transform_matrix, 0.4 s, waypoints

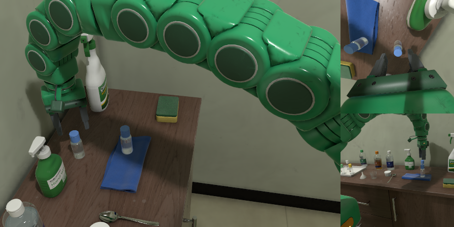R 331 728 910, 0 -1 -100, -50 87 -1, 56. Camera -236 378 1473, 75 13 -65, 17 -99 0
matrix: -0.865 -0.501 -0.001 0.331 -0.501 0.865 -0.009 0.728 0.006 -0.007 -1.000 0.910; gripper: 0.056

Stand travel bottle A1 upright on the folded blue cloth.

matrix: -0.865 -0.501 -0.002 0.331 -0.501 0.865 -0.008 0.731 0.006 -0.006 -1.000 0.843
